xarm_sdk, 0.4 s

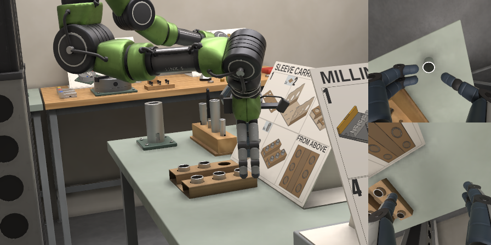R 377 -357 962, 0 -1 -100, -34 -94 1, 126, tips 0 -75 145, 12 74 147, -12 74 147. L 630 384 918, 0 0 -100, 90 -45 0, 39, tips 0 29 130, 12 -27 130, -12 -28 131. Base. Camera -8 -1388 1284, 23 95 -21, 97 -25 -6
right.set_servo_cartesian([376.6, -357.2, 962.2, 179.7, 0.0, -20.1])
right.set_gripper_position(850)
right.move_thumb(0.0, -75.2, 145.3)
right.move_index(11.5, 73.9, 146.6)
right.move_middle(-11.5, 73.6, 146.6)
left.set_servo_cartesian([630.3, 383.9, 918.5, -179.9, -0.1, 63.5])
left.set_gripper_position(263)
left.move_thumb(0.0, 28.8, 129.5)
left.move_index(11.5, -27.0, 130.3)
left.move_middle(-11.5, -27.7, 130.8)
base.move(0.0, 0.0, 0.0)

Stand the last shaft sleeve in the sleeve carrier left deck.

right.set_servo_cartesian([376.6, -357.3, 962.1, 179.7, 0.0, -20.1])
right.set_gripper_position(848)
right.move_thumb(0.0, -75.9, 145.5)
right.move_index(11.5, 73.4, 147.2)
right.move_middle(-11.5, 73.6, 146.9)
left.set_servo_cartesian([629.1, 381.8, 905.2, -180.3, -0.1, 63.6])
left.set_gripper_position(233)
left.move_thumb(0.0, 24.8, 128.5)
left.move_index(11.5, -25.0, 130.3)
left.move_middle(-11.5, -24.7, 129.8)
base.move(0.1, 0.0, 0.0)
